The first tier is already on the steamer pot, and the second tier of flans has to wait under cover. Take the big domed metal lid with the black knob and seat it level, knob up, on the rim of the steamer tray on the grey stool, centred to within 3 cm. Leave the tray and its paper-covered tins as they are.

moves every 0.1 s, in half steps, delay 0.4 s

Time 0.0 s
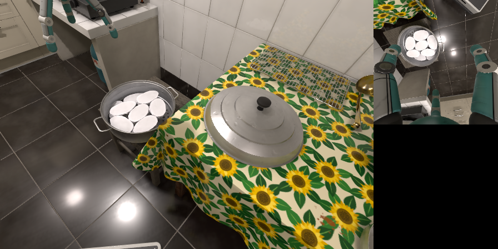C553 R439563366500600500400500493142t500418647i571541647m429541647e438501341

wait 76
R518500497t500501500i499500500m501500500
R538500495t500504500i496498500m504498500
R560500492500500502500t500508500i493496500m507496500
R578500490t500510500i492495500m508495500
R592500487500500502500t500510500i492495500m508495500
R600500485500500502500t500508500i491495500m509495500
R604500485500500502500t500506500i491495500m509495500
R604500487500500502500t500505500i491495500m509495500
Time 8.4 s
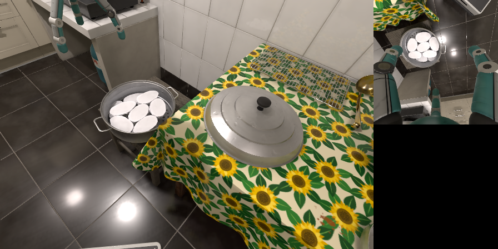C553 R445563366500600500400500493141t500421647i568539647m432539647e444501340

R602500487500500502500t500506500i491495500m509495500
R602500485500500502500t500507500i491495500m509495500
R604500485498500502500t500507500i491495500m509495500
R604500485498500502500t500508500i490494500m510494500
R602500487500500502500t500508500i491495500m509495500
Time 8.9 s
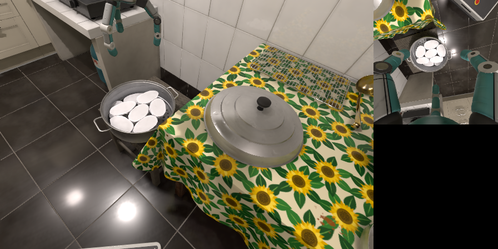C553 R474563362497600500400497493109t500436647i553531647m447531647e469501337

R602500485t500508500i496498500m504498500
R604500485500500502500t500508500i497498500m503498500
R604500487t500504500
R602500487500500502500t500505500
R602500487t500503499i496498499m504498499
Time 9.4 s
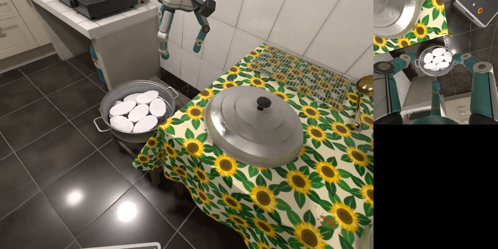C553 R499563358494600500400494493083t500446647i541524647m459524647e495501335

R602500485498500502500t500508499i490495498m510495498
R602500485498500502500t500502500i501500500m499500500
R602500487500500502500i503502500m497502500
R602500487500500502500
R596500487
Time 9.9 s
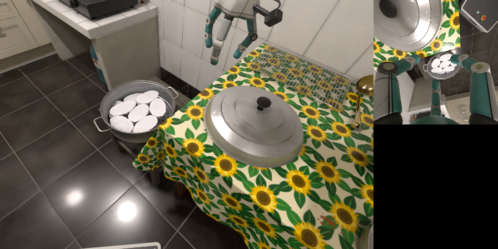C553 R528562354492600500401492493070t500455647i536521647m464521647e521501333

R584500488
R564500490500500502500
R546500493
R526500497
hold
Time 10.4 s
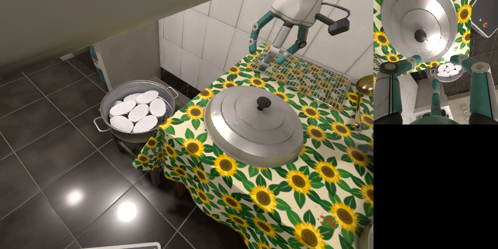C553 R559562350489599499401489493067t500458647i536521646m464521646e548501332

hold
R498500500
hold
R500504500
R500514500e500514502
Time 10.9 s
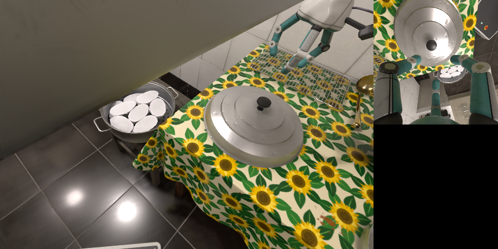C553 R569562349488599499401488493068t500458647i536521646m464521646e558501332

R500530500e500530500
R500544500e498540500
R500554500e496544500
R500558500e496544500
R500558500e496544500
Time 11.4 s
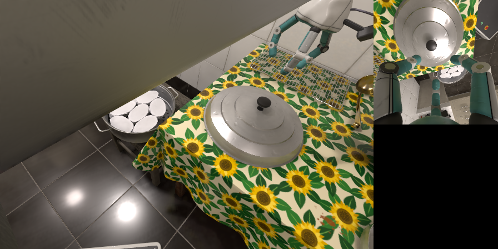C553 R569563349488599499401488493068t500458647i536521646m464521646e558502332

R500556500e498544500
R500556500e498544500
R500556500e498544500
R500552500e500544500
R500542500e502542500
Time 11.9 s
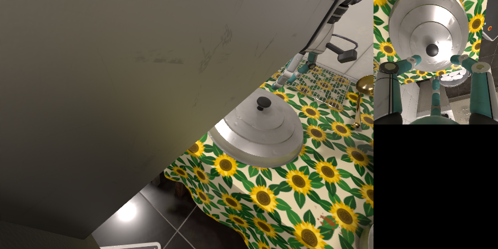C553 R569574349489599499401489493068t500458647i536521646m464521646e558515331

R500526500e502526500
hold
hold
hold
hold
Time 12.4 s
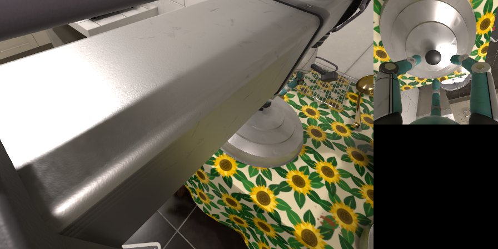C553 R569588349488599499401488493068t500458647i536521646m464521646e558527332

hold
R500512500e498512500
R500528500e498528500
R500542500e498540500
R500548500e498544500
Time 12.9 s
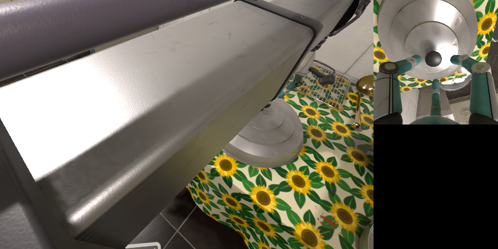C553 R569589349488599499401488493068t500458647i536521646m464521646e558528332

R500544500e498544500
R498534500e500534500
hold
hold
R500498500
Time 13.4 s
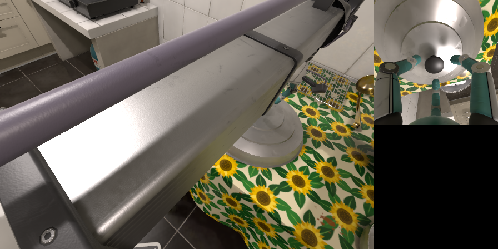C553 R569595349488599499401488493068t500458647i536521646m464521646e558536332

hold
hold
R502500496t500504500i497498500m503498500
R502500494t500505500i496497500m504497500
Rt500505500
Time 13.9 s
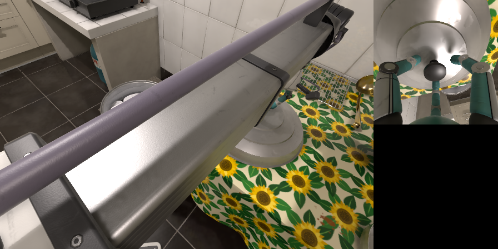C553 R569601349488599499401488493068t500458647i536521646m464521646e558540332

R500500498t500505500i496498500m504498500
Rt500506500i496498500m504498500
Rt500506500i496498500m504498500
Rt500506500i496498500m504498500
Rt500506500i496498500m504498500
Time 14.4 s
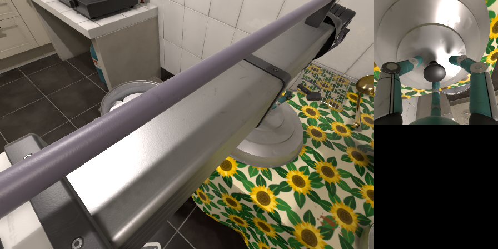C553 R569601348488599499401488493061t500462647i533519646m467519646e558540331

Rt500506500i496498500m504498500
Rt500506500i496498500m504498500
Rt500506500i496498500m504498500
Rt500506500i496498500m504498500
Rt500506500i496497500m504497500
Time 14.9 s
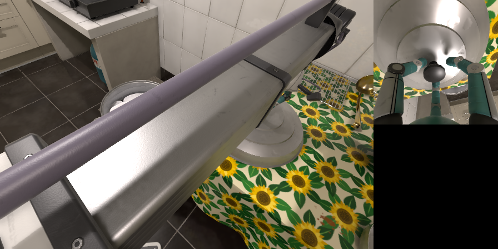C553 R569601348488599499401488493047t500471647i528516646m472516646e558540331

Rt500500499i496497500m504497500
Ri496497500m504497500
Ri496498500m504498500
Rt500499500i496498500m500501500
Ri496498500m499501500
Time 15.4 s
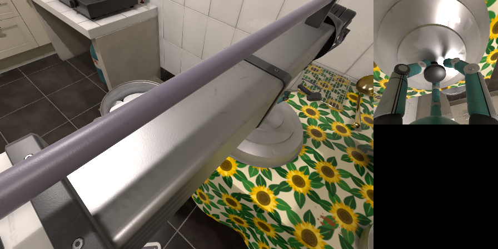C553 R570601348488599499401488493033t500479647i522513646m478513646e558540331

Ri496498500
Ri496498500
Ri496497500
Rt500504498i495497497m506496497
Rt500512495i485491491m516490492
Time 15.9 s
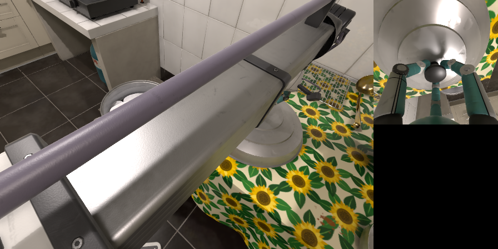C553 R569601348488599499401488493026t500478646i516509646m480512647e558540331

R500494500t500518492i479488485m523486487e500494502
R500478500t500512495i484492490m517491491e500478502
R500460500i487493492m514493493e500464502
R500450500t500511495i485491490m516491491e502456502
R500450500t500513493i483490488m518490489e500456500
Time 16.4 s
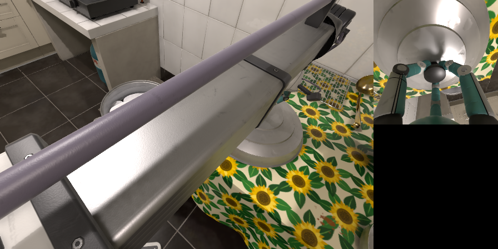C553 R569601348488599499401488493019t500481645i512506645m482510645e558540331

R500458500t500515492i481488486m521488487e500460500
R500472500e498476500
Ri480488486e498494500
hold
hold
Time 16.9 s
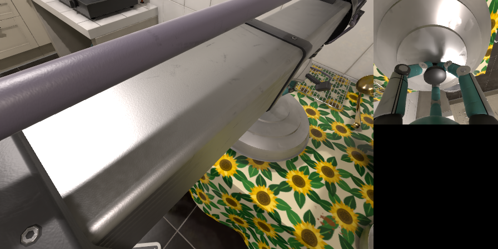C553 R570592348488599499401488493014t500484644i509505644m485509645e558530331

hold
R482500507
R462500517
R441500530
R427500538
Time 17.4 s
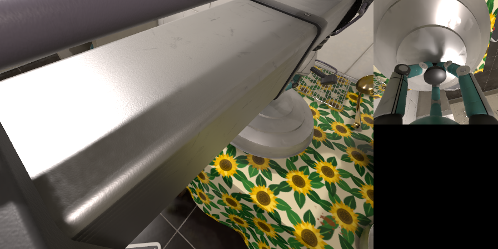C553 R570588348488599499401488493013t500484644i509505644m486509644e558527331

R413500546
R403498549
R401498551
R401498551
R401500549
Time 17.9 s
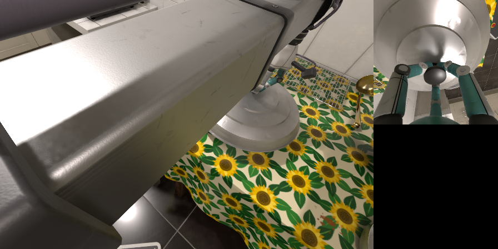C553 R558588354488599499401488493013t500484644i509505644m486509644e548527336

R401500551
R401500551
R403498551
R403498549
R401498551i481489486m521488486
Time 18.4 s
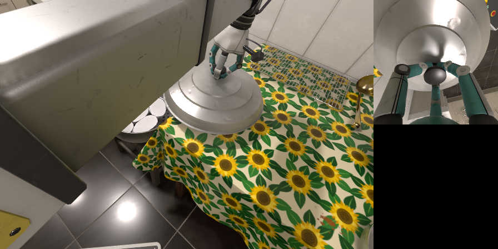C553 R531588368488599499401488493013t500484644i509505644m486509644e524527347

R401500551
R403500551498500500500
R403500549
R401500551500500502500
R401500551
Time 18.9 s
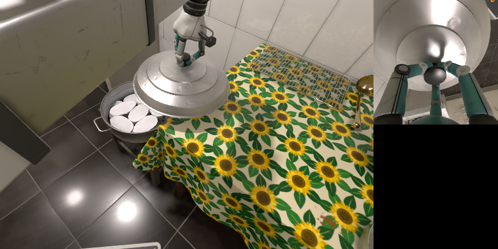C553 R503588382488599499401488493013t500484644i509505644m486509644e500527359

R403500549
R411498545
R421498542
R437500532
R455500523
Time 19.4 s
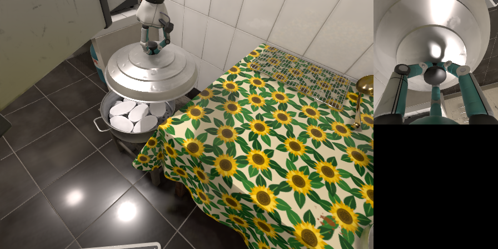C553 R476588396488599498401488493013t500484644i509505644m486509644e476527372

R478498511
hold
hold
Ri482489487
R500500500
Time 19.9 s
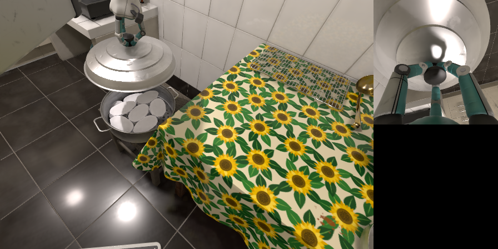C553 R456588406488599498401488493013t500484644i509505644m486509644e459527382

R500504500e500508500
R500514500e500516500
R500524500e500528500
R500534498e500534500
R500544498e498540500
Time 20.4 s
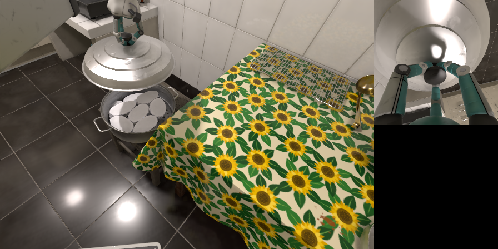C553 R455588406488599499401488493013t500484644i509505644m486509644e459527382

R500552500e498544500
R500554500e498544502
R500554500e498544500
R500552500e500544500
R500554500e500544500
